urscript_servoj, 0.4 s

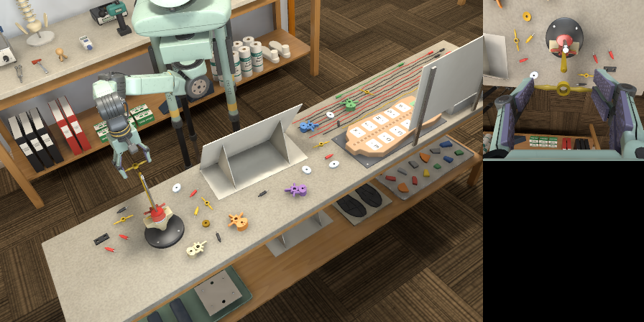R joints 58 113 -73 74 -70 112 -10, 742 -158 1087, 0 1 -100, 55 -83 0, 82. Torso joints 617. Base. Camera 1714 262 2039, -70 -5 -71, 4 99 -11
servoj([1.0157, 1.9771, -1.2661, 1.2970, -1.2293, 1.9509, -0.1727])
rq_move(82)
set_torso([0.617])
set_base([0.000, 0.000, 0.0000])

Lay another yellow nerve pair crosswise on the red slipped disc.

servoj([0.9795, 1.9752, -1.2829, 1.2709, -1.2445, 1.9369, -0.1713])
rq_move(87)
